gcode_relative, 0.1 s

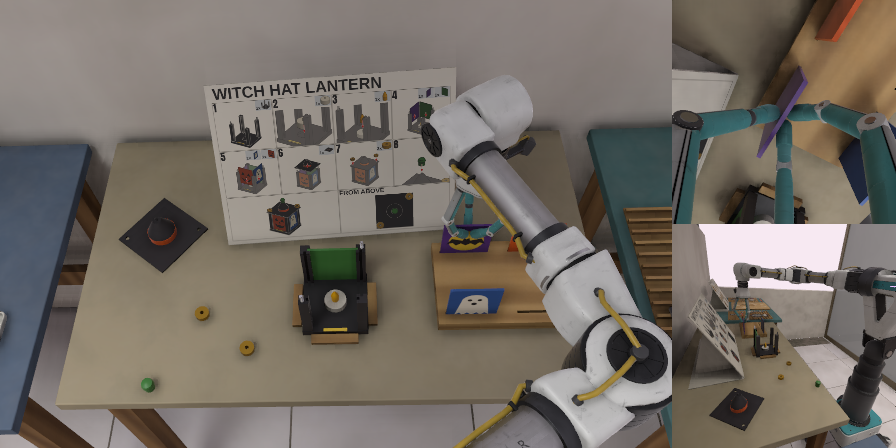R 620 -448 98, 0 0 -100, -100 0 0, 6, tips 0 -11 199, 8 5 199, -6 4 200. Base. Camera 8 -271 1048, 55 4 -83, 1 -100 -4

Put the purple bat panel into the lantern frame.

G91 G1 X0.5 Y-0.2 Z1.4 A0.0 B0.0 C0.0 S0.0
M100 (thumb) 0.0 -4.3 0.2
M100 (index) -1.2 -0.6 0.0
